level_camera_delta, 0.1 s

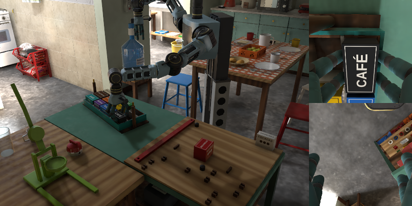R -118 474 1994, 0 100 0, 18 0 -98, 112, tips 19 -66 131, 19 66 131, -19 66 131, -19 -66 131. L -200 716 1282, 0 100 0, -77 0 -63, 38, tips 19 27 130, 19 -27 131, -19 -27 130, -19 27 130. Base. Camera 779, -1 45 89, 100 2 0

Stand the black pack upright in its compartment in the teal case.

R500500500500500500500 L500502500500500500485t500485496i500524492m500524492r500477493 B500500500
